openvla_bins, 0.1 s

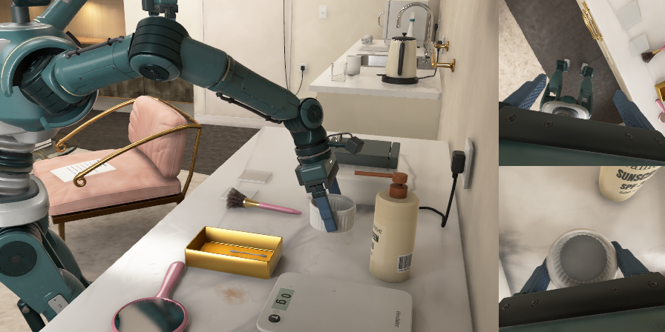R 168 96 1053, 33 92 22, -30 32 -90, 89. L -217 -312 1346, 0 94 33, 46 30 -84, 110. Camera 1410, 0 -94 -33

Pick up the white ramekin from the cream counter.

123 124 125 128 128 128 184 128 128 128 128 128 128 255
